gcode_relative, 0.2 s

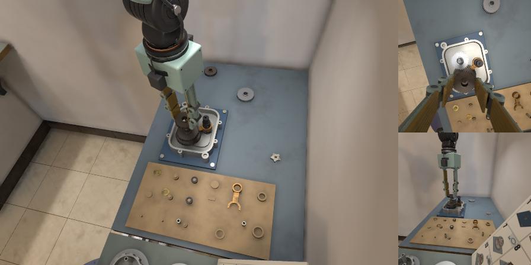R 608 -315 145, 0 0 -100, -37 -93 0, 53. Camera 213 -510 733, 50 20 -84, 23 -97 -10

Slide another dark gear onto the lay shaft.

G91 G1 X0.0 Y-0.1 Z-4.2 A0.0 B0.0 C0.0 S42.5
